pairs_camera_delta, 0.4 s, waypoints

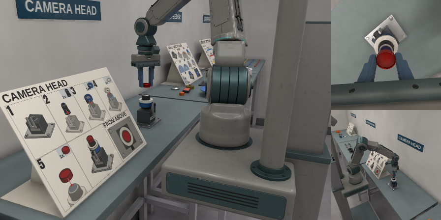R -80 -108 1140, -2 95 30, -83 15 -54, 34. Base. Camera 409, 1 -95 -30

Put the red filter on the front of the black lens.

position x=-1 y=+4 z=+1 rotation rx=+0.0 ry=-0.1 rz=+0.1 grip=-34 | base forward=+0 left=+0 turn_left=+0.1
